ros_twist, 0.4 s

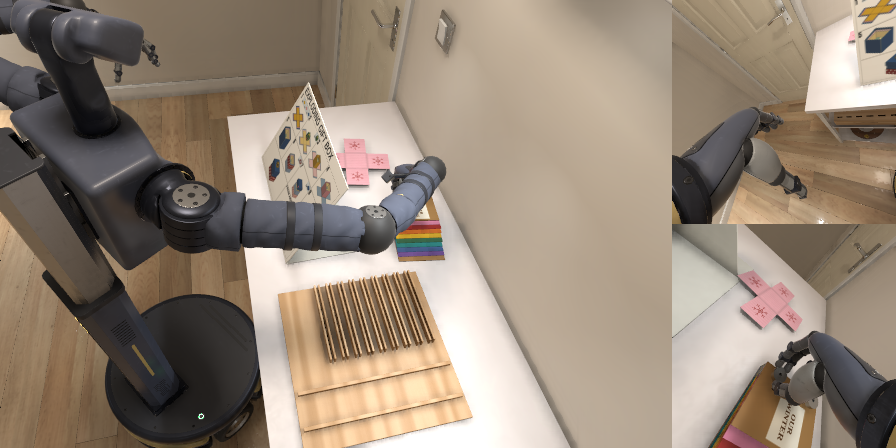R 650 -326 60, 0 0 -100, 61 79 0, 18, tips 15 28 124, 24 61 125, 6 61 125, -10 40 61, -20 39 55. L 317 374 282, 0 0 -100, -100 0 0, 96, tips 15 12 123, 21 -106 124, 4 -106 125, -13 -107 122, -28 -104 102. Base. Camera -168 -729 1002, 50 38 -78, 66 -75 6

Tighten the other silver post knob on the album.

right_twist: {linear: {x: 0.001, y: 0.000, z: 0.000}, angular: {x: 0.00, y: 0.00, z: -0.71}}
right_gripper: {position: 0.003}
right_thumb: {thumb_x: 0.000, thumb_y: 0.002, thumb_z: -0.001}
right_index: {index_x: -0.001, index_y: -0.006, index_z: -0.002}
right_middle: {middle_x: 0.000, middle_y: -0.002, middle_z: -0.001}
right_ring: {ring_x: 0.000, ring_y: 0.002, ring_z: -0.007}
right_little: {little_x: -0.001, little_y: 0.000, little_z: -0.006}
left_twist: {linear: {x: 0.000, y: 0.000, z: 0.000}, angular: {x: 0.00, y: 0.00, z: 0.00}}
left_gripper: {position: 0.096}
left_thumb: {thumb_x: 0.000, thumb_y: 0.000, thumb_z: 0.000}
left_index: {index_x: 0.000, index_y: 0.000, index_z: 0.000}
left_middle: {middle_x: 0.000, middle_y: 0.000, middle_z: 0.000}
left_ring: {ring_x: 0.000, ring_y: 0.000, ring_z: 0.000}
left_little: {little_x: 0.000, little_y: 0.000, little_z: 0.000}
cmd_vel: {linear: {x: 0.000, y: 0.000}, angular: {z: 0.000}}
